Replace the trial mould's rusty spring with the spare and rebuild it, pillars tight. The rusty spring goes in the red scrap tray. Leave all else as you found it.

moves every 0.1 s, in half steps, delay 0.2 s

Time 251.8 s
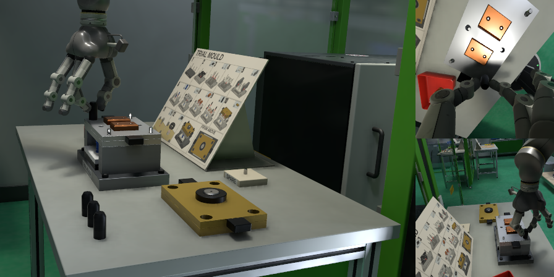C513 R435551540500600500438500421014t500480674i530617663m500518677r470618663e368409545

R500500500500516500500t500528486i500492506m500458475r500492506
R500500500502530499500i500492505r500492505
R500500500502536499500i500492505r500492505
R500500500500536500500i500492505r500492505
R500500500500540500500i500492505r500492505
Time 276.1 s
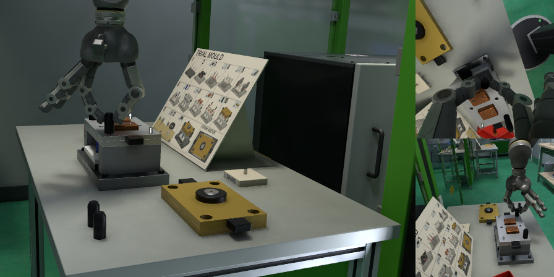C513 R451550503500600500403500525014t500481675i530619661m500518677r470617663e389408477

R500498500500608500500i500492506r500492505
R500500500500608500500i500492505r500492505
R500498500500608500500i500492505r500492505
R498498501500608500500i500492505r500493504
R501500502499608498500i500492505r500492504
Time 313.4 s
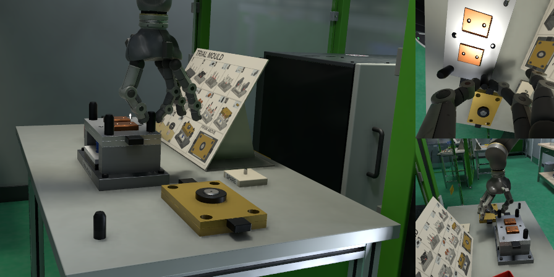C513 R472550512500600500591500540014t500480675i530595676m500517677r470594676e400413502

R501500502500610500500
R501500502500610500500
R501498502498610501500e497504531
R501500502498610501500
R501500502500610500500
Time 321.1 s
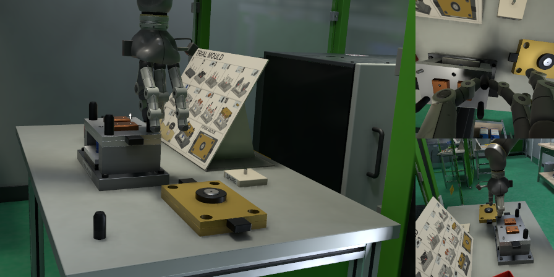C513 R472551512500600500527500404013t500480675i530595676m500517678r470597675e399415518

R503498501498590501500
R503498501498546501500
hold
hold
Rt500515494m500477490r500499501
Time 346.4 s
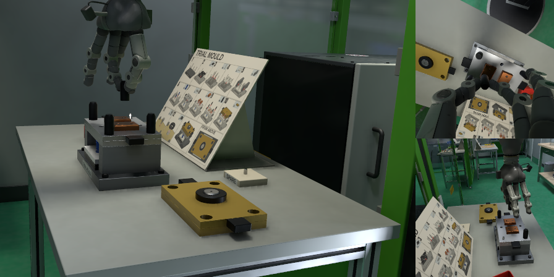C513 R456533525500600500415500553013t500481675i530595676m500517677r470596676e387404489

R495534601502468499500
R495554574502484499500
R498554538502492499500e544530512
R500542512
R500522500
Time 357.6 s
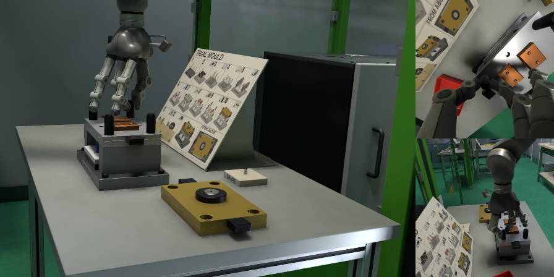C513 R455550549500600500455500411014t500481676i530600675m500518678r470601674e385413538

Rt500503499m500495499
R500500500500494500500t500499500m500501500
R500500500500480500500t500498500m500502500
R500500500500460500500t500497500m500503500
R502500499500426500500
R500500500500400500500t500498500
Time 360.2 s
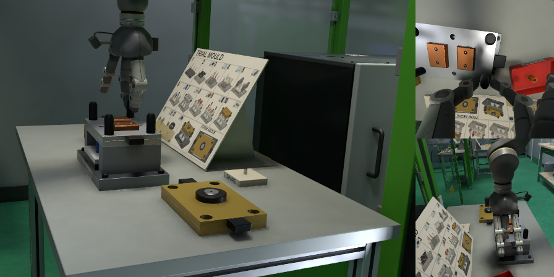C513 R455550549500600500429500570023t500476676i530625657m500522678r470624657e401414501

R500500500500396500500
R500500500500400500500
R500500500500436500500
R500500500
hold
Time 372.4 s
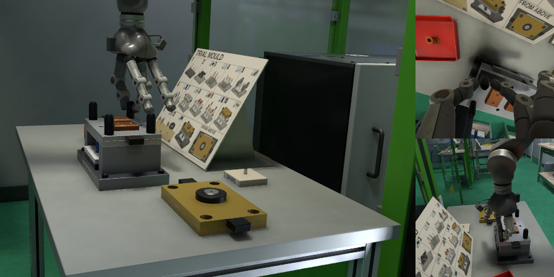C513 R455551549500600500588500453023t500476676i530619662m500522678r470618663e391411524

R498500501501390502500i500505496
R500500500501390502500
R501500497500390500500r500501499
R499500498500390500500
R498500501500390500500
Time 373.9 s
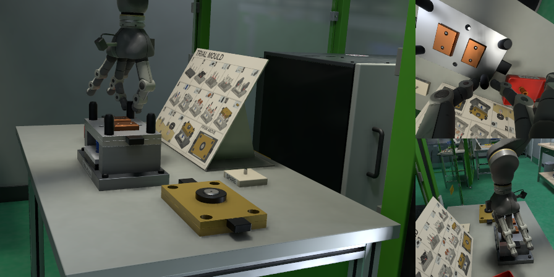C513 R455551549500600500415500553023t500476676i530624657m500522678r470623659e403415498

R500500500500420500500
R500500500500462500500
R500500500
hold
hold
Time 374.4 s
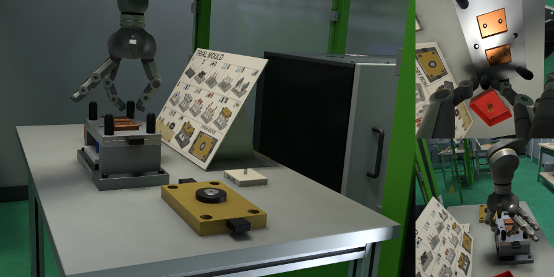C513 R455551549500600500401500487023t500476676i530624657m500522678r470623659e405417493

Rt500505500m500494500r500502498
R498500501500502500500
Rm500494500
R500500500500504500500t500501500m500498499
R500500500500518500500t500511496i500497502m500481492r500501499
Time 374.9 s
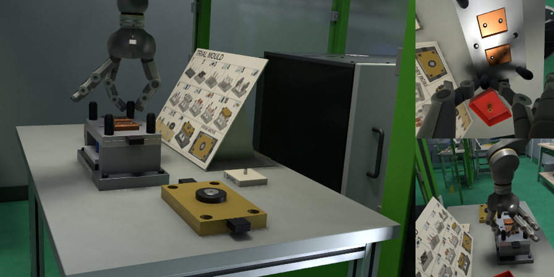C513 R455551549500600500401500488017t500479676i530624657m500519679r470622660e405417493

R501500502500534500500t500523490i500494505m500464481r500497502
R501500502500566500500t500531484i500493506m500454471r500494505
R502500499500594500500i500492506m500455472r500493506
R500498500500604500500i500492506m500454472r500494504
R500498500500606500500i500492506r500495503
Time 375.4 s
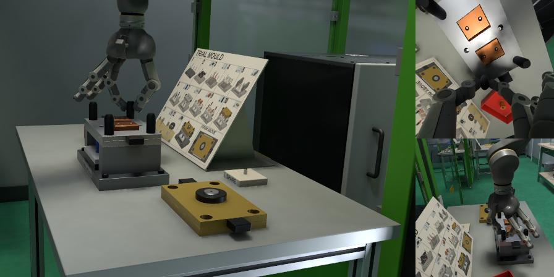C513 R455551549500600500411500546013t500481675i530615664m500517678r470613666e403416498

R500498500500608500500i500492505r500495503
R500498500499608498500i500492505r500493504
R501498502499606498500i500492505r500492505
R500498500500606500500i500492505r500493504e488494523
R500498500500606500500
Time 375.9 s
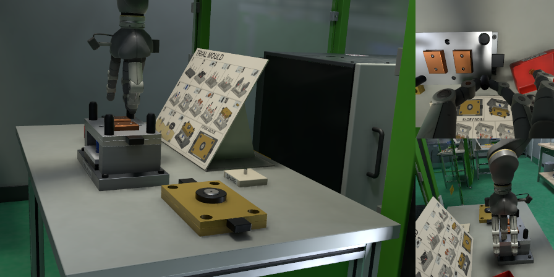C513 R455551549500600500484500599013t500481675i530605671m500517678r470604672e399413506

R500498500500606500500
R501498502500606500500r500497501
R500498500500606500500
R500498500498606501500m500455472r500497501
R500498500498608501500r500496501
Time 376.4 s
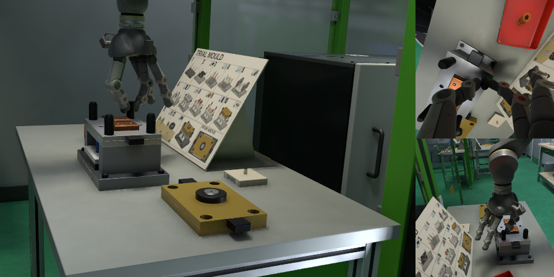C513 R455551549500600501577499564013t500481675i530599675m500517678r470598675e396411514

R500498500500608500500
R500498500500606500500
R500498500498606501500
R500498500498606501500
R500498500500606500500
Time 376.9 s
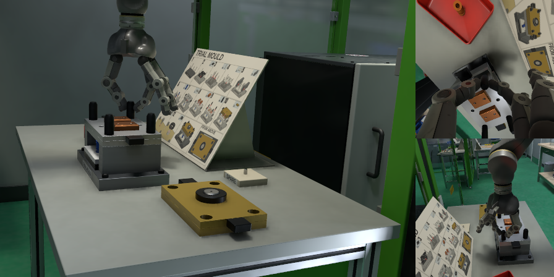C513 R455551549500600500590500457013t500481675i530599675m500517678r470594676e392411523

R500498500500606500500
R500498500500606500500
R500498500500606500500e489504529
R500498500500606500500
R500498500500602500500
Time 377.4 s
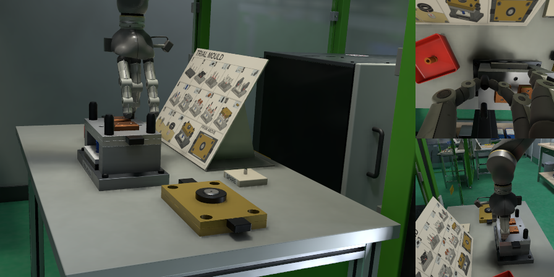C513 R455551549500600500509500400013t500481675i530599675m500517678r470594676e388412532

R500498500500580500500
R500498500500554500500
R500498500500526500500
hold
R500498500500500500500
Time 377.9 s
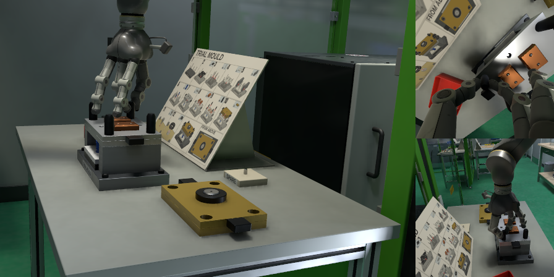C513 R455551549500600500455500411013t500481675i530599675m500517678r470594676e385413538

hold
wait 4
Rt500517493m500473488
R500498500500496500500t500502499m500497499
R500498500500484500500t500499500m500501500
R500500500500466500500t500498500m500502500
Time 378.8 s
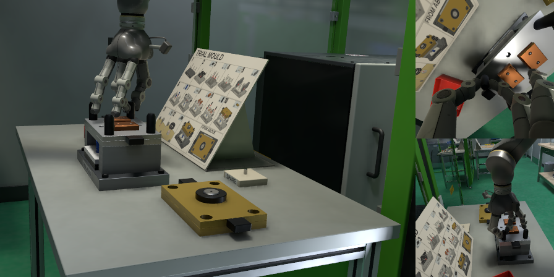C513 R455551549500600500458499409015t500480675i530599675m500518678r470594676e385413538

R500500500502434499500t500497500m500502500
R500500500500406500500
R501500497500396500500i500502499m500502499r500502499
R500500500500394500500i500508495r500510495
R500500500501394502500i500514491r500520489
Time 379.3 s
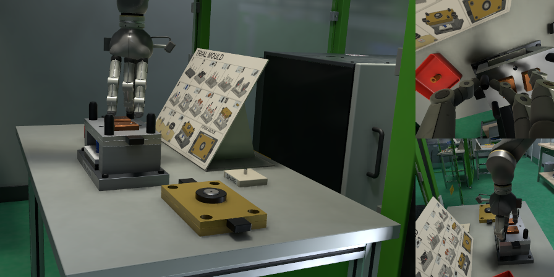C513 R455551549500600500533499406021t500477676i530600675m500521678r470595675e388412532

R500500500501394502500t500499500i500519487r500518490e518496458
R500500500500394500500i500515489r500514491
R499498498500394500500i500511491r500511492
R498498501501394502500i500506495r500509493
R500500500501402502500i500504497r500507495
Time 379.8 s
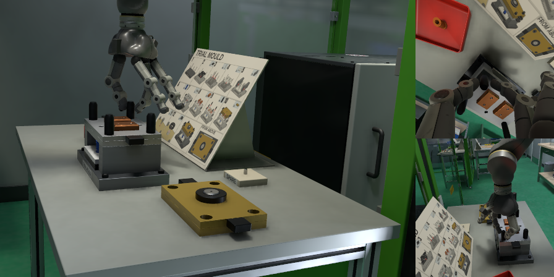C513 R455551549500600500598500480023t500476676i530621660m500522678r470619661e392411522

R502500499500440500500i500502498
R500500500500480500500i500501499
Rr500500499
Ri500504496r500502498
Rt500504500i500503497m500497500r500502498
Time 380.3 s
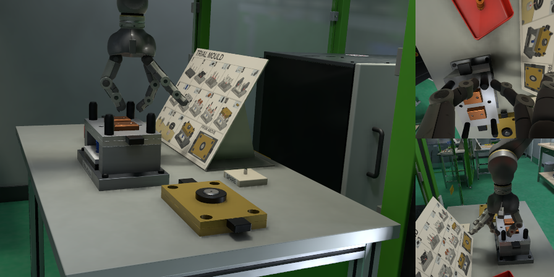C513 R455551549500600500598500518023t500476676i530622660m500522678r470623659e394411518

R500500500500502500500m500496500
Rt500504500
R500500500500502500500t500499500m500496500
R500500500500504500500m500499500
R500500500500516500500t500511496i500502498m500484494r500501499
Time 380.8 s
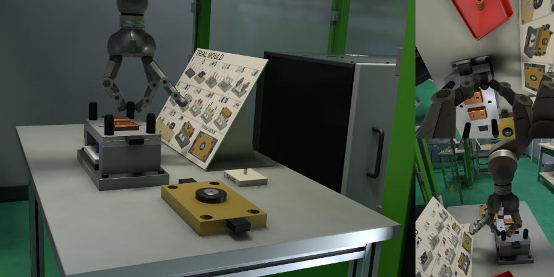C513 R455551549500600500599500517018t500478676i530621660m500519678r470622660e394411518

R500500500500536500500t500523490i500499501m500468484r500498502
R500498500500568500500t500531484i500495504m500457473r500494505
R500498500500596500500t500530485i500493506m500458474r500492506
R500498500500606500500i500492506m500457474r500492506
R500496500500608500500i500493505r500493505
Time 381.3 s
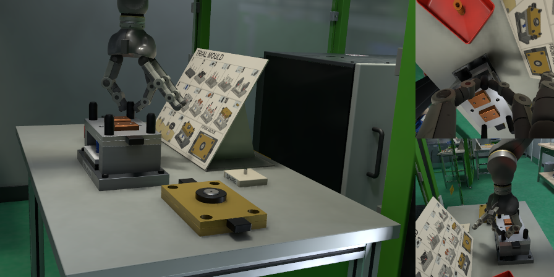C513 R455552549500600500591500458013t500481675i530615665m500517677r470614666e392411523

R500496500500610500500r500493505
R500496500500606500500
R500496500500584500500i500501499
R500496500500556500500r500500499
R499498498500528500500
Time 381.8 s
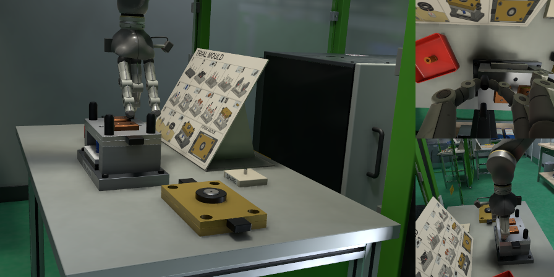C513 R456551549500600500522500403012t500481675i530605672m500517677r470607671e388412531

Rr500499500
R497496499498502501500i500504497r500493504
hold
hold
Rt500523489i500506496m500465481r500497501
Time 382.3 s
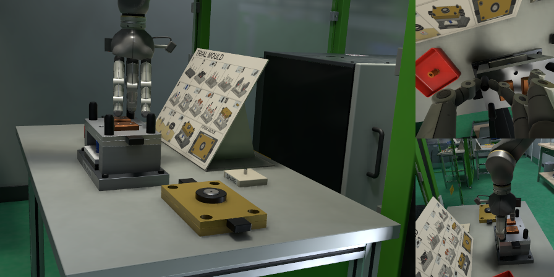C513 R456551549500600500515500401012t500481675i530602674m500517677r470601674e388412533

Rt500512497i500503498m500478492r500497502
Rt500485508m500501502r500495502
Rt500451509i500497501m500548507r500493502
Rt500432501i500491503m500567502r500493502
Ri500495501m500552500
R497502499t500465491
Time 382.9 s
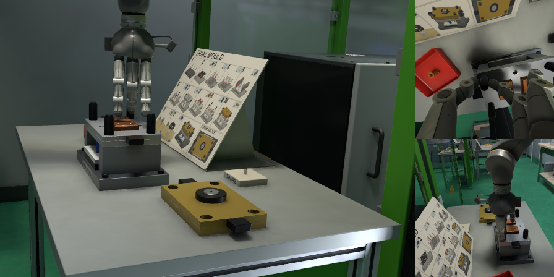C513 R456551549500600500514500401062t500456684i530597677m500540685r470593677e388412533

Rt500486495i500498500m500519495
Rt500492497m500514496
R500498500t500499498i500493501m500504497r500495501
R499484498t500501498m500498498r500494500
R503466496t500502499i500496500r500494500
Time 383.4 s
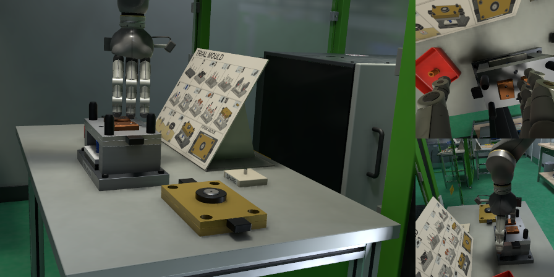C513 R455551549500600500515500401152t500410677i530590678m500588679r470590678e388412533

R509456483500496500500t500503499i500496499m500497499r500496499
R520454466500492500500t500504500i500496500m500497500r500497500
R538470437500480500500t500507502i500497501m500496501r500496501
R554488415500468500500t500502500i500499500m500499500r500499500e536504453
R562502401501454502500t500505502i500496501m500496501r500496501
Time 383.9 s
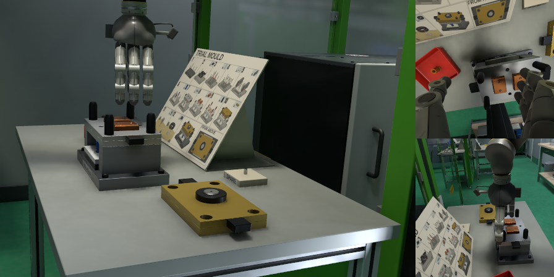C513 R460541541501600500523500403143t500416676i530582678m500582678r470582678e385408527

R562508401501442502500t500499499i500500499m500500499r500501500
R559510405500430500500t500504501i500499501m500497501r500498501
R558510406499420498500t500498498i500502499m500502499r500502499
R558510406500416500500t500498499m500502500
R557510409502416499500i500501499
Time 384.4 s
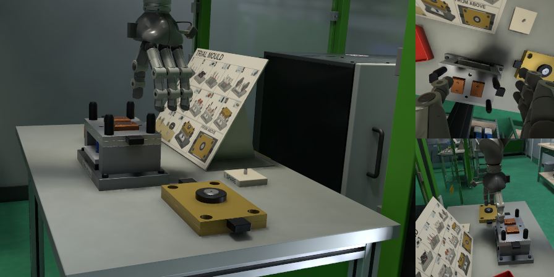C513 R477543515500600500574500433137t500419677i530581679m500579679r470580679e399413512

R557516409502416499500r500501500
R558520406499414498500
R557528404499422498500
R558536406499434498500
R554548413500448500500
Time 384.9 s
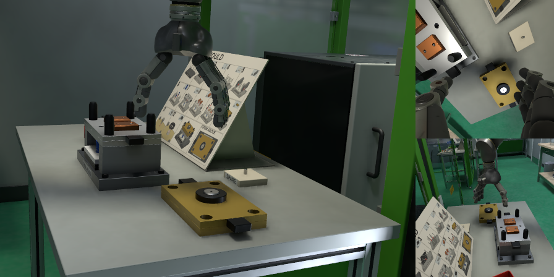C513 R491547491500600500600500500142t500417676i530582678m500582678r470582678e411423493

R549562420501460497500
R538570440501474497500
R524570461499486498500
R512556484
R504538495
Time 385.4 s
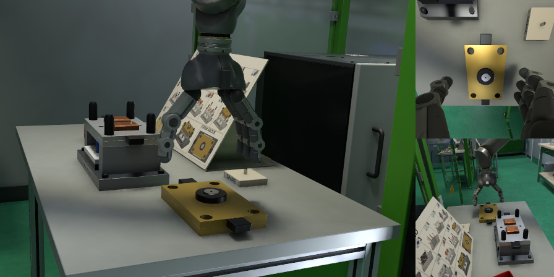C513 R504563470499600501592501539142t500417676i530582678m500582678r470582678e423442481

R500518500
hold
hold
R500500500
R500500500
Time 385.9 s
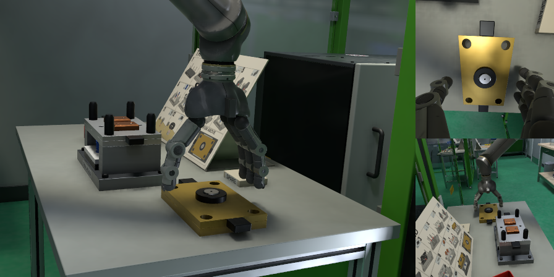C513 R505570469500600500592500540142t500417676i530582678m500582678r470582678e424445480

hold
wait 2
R501514502
R501530502
R501542502
R498544501
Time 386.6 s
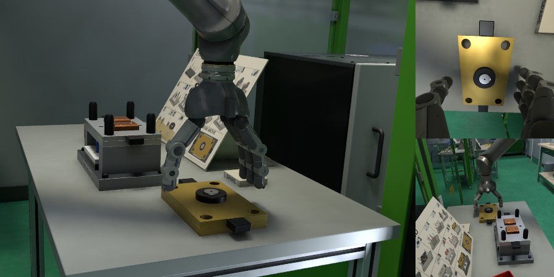C513 R505572469500600500592500540142t500417676i530582678m500582678r470582678e425447480

R498536501
R500524500
R500512500
hold
hold
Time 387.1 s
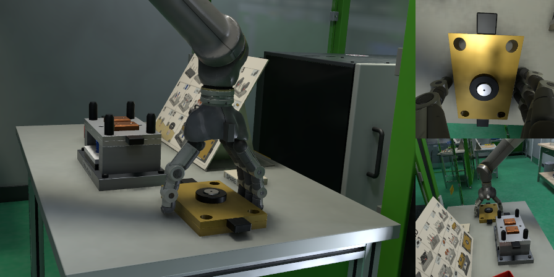C513 R505582469500600500592500540142t500417676i530582678m500582678r470582678e428452480

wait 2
Rt500509500i500491500m500492500r500491500
Rt500512500i500488500m500489500r500488500
Ri500488500m500489500r500488500
Rt500507500i500488500m500489500r500488500
Rt500495500i500499500m500501500r500499500
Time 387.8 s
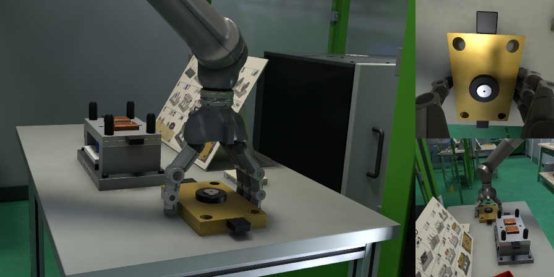C513 R505582469500600500592500540123t500425676i530571678m500572678r470572678e428452480

Rt500508503i500495501m500496501r500494501
Rt500524504i500489502m500490502r500488502
Rt500535502i500481502m500482502r500481502
R499494498i500480501m500482501r500480501
R500482500t500535499i500477500m500479500r500476500
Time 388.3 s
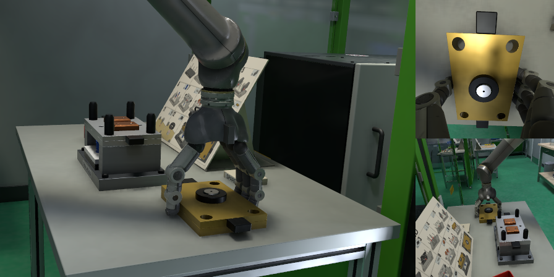C513 R505582469500600500592500540120t500426677i530569678m500570679r470570678e428452480

R500466500
R500444500
R499418503t500537500i500479501r500479501
R495390507
R488378516
